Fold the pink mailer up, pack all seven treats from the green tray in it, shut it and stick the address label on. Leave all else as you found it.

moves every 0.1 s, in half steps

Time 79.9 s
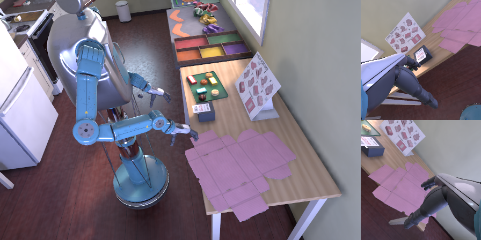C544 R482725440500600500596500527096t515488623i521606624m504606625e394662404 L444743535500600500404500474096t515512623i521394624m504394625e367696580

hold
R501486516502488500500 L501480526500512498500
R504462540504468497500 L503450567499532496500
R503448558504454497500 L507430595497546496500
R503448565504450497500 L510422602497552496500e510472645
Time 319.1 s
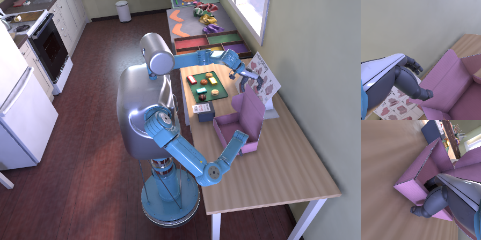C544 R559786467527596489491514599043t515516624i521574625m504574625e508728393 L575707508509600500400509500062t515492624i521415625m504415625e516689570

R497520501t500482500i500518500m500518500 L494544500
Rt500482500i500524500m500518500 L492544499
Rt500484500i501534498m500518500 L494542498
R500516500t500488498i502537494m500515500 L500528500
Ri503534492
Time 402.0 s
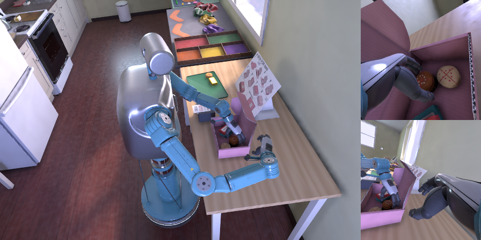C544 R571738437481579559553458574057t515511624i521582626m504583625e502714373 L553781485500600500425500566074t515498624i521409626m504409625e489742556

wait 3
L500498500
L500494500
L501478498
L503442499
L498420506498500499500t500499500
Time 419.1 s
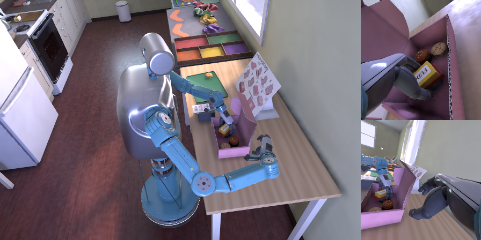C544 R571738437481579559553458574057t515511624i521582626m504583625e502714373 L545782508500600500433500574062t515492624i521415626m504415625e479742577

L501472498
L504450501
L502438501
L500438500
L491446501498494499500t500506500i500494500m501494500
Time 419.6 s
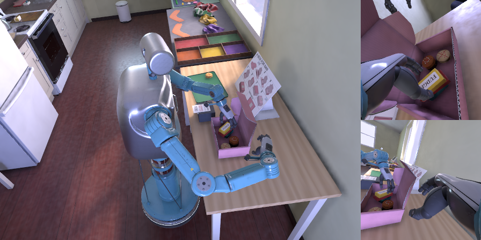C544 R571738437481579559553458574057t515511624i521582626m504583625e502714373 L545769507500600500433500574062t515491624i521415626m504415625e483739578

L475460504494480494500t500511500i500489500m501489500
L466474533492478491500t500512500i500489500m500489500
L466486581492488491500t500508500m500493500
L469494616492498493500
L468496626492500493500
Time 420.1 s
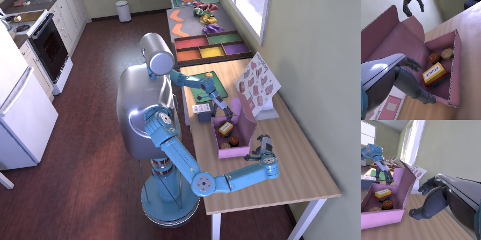C544 R571738437481579559553458574057t515511624i521582626m504583625e502714373 L538763522507600494425510565086t515504625i521403626m504403625e469737592

L468496624492500493500
L468498618494500492500
L478500615497490497500
L489500613501472504500
L500500612506458508500
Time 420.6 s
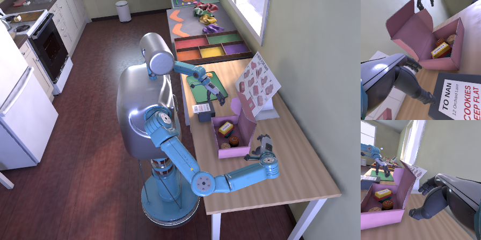C544 R571738437481579559553458574057t515511624i521582626m504583625e502714373 L532762554512599490419515557086t515504625i521403626m504403625e448717613

L505500609507454511500
L504504613505454510500
L501508621502458507500
L497510628501460504500
L496512630501462503500
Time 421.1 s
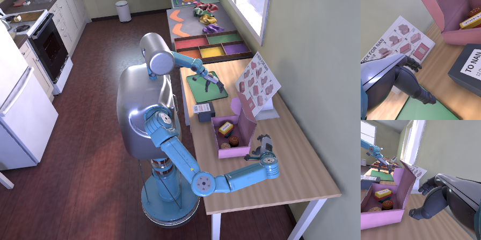C544 R571738437481579559553458574057t515511624i521582626m504583625e502714373 L532763586507600497402507521086t515504625i521403626m504403625e440700620

L496514630501462503500
L499514628501462504500
L499514628501462504500
L498516630501462503500
L496514630501462503500
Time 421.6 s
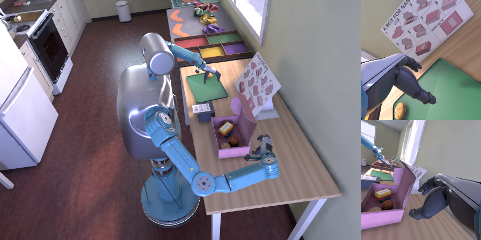C544 R571738437481579559553458574057t515511624i521582626m504583625e502714373 L532767621505600499401505486086t515504625i521403626m504403625e441688622

L496514630501462504500
L497516628501462504500
L498518624501462504500
L497518626502462505500
L498518630502462505500
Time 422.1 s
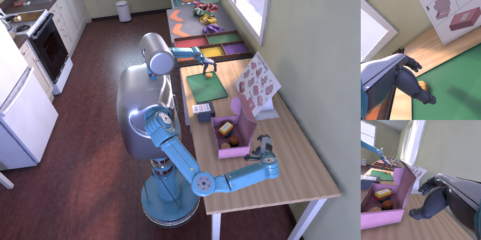C544 R571738437481579559553458574057t515511624i521582626m504583625e502714373 L531771656501600499412501452086t515504625i521403626m504403625e445705618

L500516599501470503500
L502510543
L501502509
L501500498502500501500
hold
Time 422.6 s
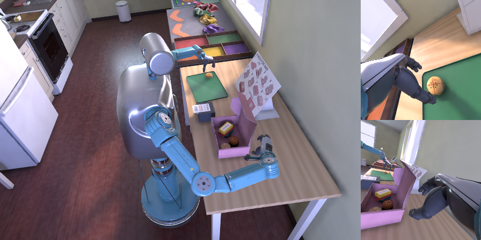C544 R571738437481579559553458574057t515511624i521582626m504583625e502714373 L531773669500600500420500441086t515504625i521403626m504403625e453710616

hold
hold
L501530498
L501560496
L501572496
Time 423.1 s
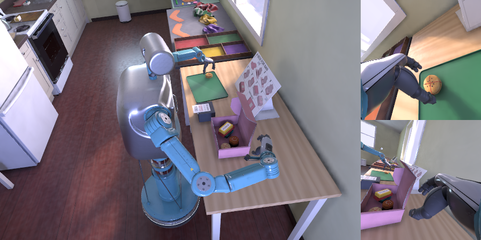C544 R571738437481579559553458574057t515511624i521582626m504583625e502714373 L531777669500600500420500441086t515504625i521403626m504403625e455714614

L499562497
L499538497
hold
hold
Lt500498500i500502500m500503500
Lt500496500i500504500m500505500
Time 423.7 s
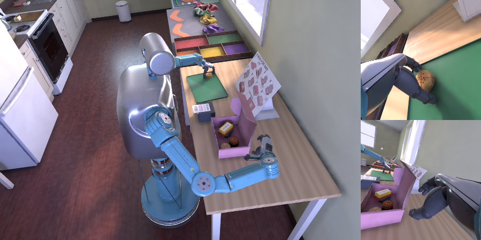C544 R571738437481579559553458574057t515511624i521582626m504583625e502714373 L531788668500600500419500441085t515504625i521403626m504403625e458718611

Lt500496500m500505500
Lt500496500i500504500m500505500
Lt500496500i500504500m500505500
Lt500496500m500505500
Lt500496500i500504500m500505500
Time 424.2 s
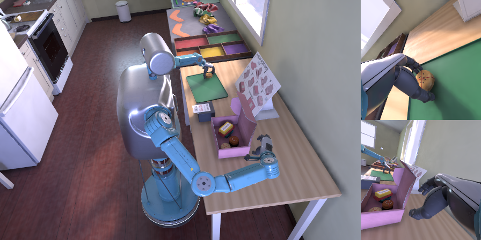C544 R571738437481579559553458574057t515511624i521582626m504583625e502714373 L531788668500600500420500441072t515497625i521410626m504411625e458718611

Lt500496500i500504500m500505500
Lt500496500m500505500
Lt500496500i500504500m500505500
Lt500496500i500504500m500505500
Lt500496500i500504500m500505500
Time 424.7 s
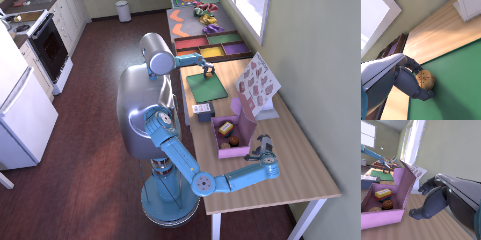C544 R571738437481579559553458574057t515511624i521582626m504583625e502714373 L531788668500600500420500441060t515492625i521415626m504419625e458718611

Lt500496500i500504500m500505500
Lt500496500i500505500m500505500
Lt500501500m499500500
Li500505500m500499500
Lt500500499i500501500m500501500
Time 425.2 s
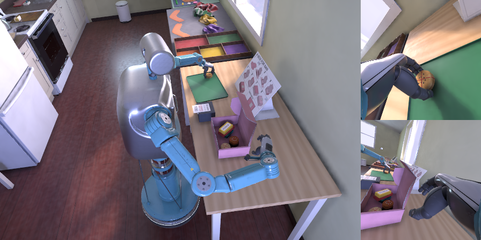C544 R571738437481579559553458574057t515511624i521582626m504583625e502714373 L531788668500600500420500441055t515491625i521421626m504421625e458718611

Lt500493499i500503499m500503499
Lt501486499i500506499m500505499
Lt501483499i500509499m500505499
Lt501485499m500505499
L500492500t500485499i499511499m500507499
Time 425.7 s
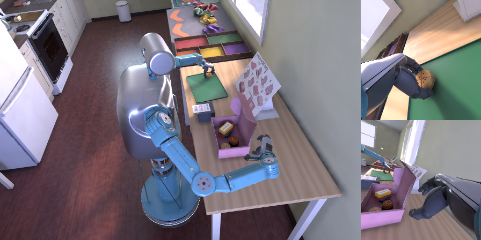C544 R571738437481579559553458574057t515511624i521582626m504583625e502714373 L531788668500600500420500441051t516488624i522422626m504423625e458718611

L501452498
L499416489500502500500
L500430445501516498500
L501464397501530498500
L506482371499538497500
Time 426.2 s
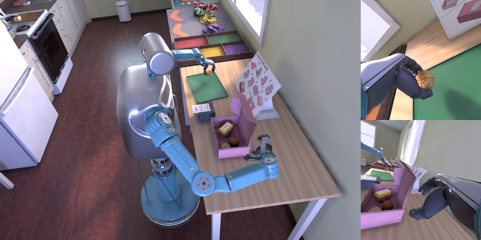C544 R571738437481579559553458574057t515511624i521582626m504583625e502714373 L531774654501600501412502453051t515489624i521423626m504424625e445708617

L508484365499538497500e463444517
L507482367497538497500
L502480370497540497500
L499480373499540497500
L499480373499540497500
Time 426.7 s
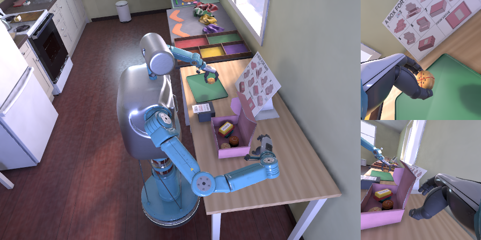C544 R571738437481579559553458574057t515511624i521582626m504583625e502714373 L532768619504600501401504487051t515489624i521423626m504424625e439694621

L501480372498538495500
L506482371498538495500
L509484374499538497500
L511484375499540497500
L510484372499540496500
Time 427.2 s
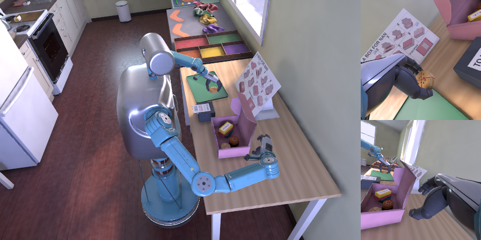C544 R571738437481579559553458574057t515511624i521582626m504583625e502714373 L533764588507600498402507519051t515489624i521423626m504424625e440701619

L506486371499540496500
L502492376498542493500
L498496383494544492500
L493498390492546491500
L492498392492544491500
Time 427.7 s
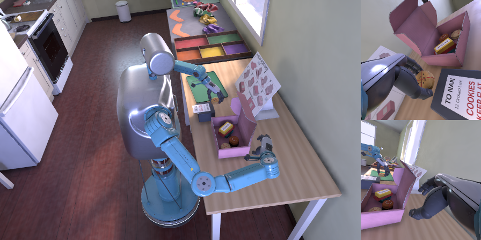C544 R571738437481579559553458574057t515511624i521582626m504583625e502714373 L533762553512599491420515559051t515489624i521423626m504424625e448717613

L503502393497528497500
L513504393501510503500
L517506389504500506500
L513506388504498506500
L513504388504500506500
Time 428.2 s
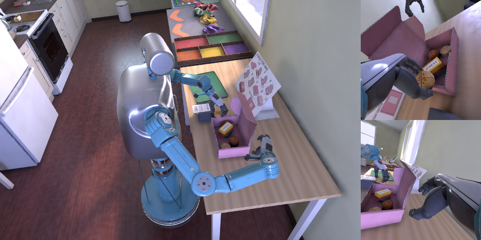C544 R571738437481579559553458574057t515511624i521582626m504583625e502714373 L535764523508599493425511565051t515489624i521423626m504424625e464735596

L513504386504500506500
L515504382504500506500
L515504382504500506500
L514506391504500506500
L511512398504500506500
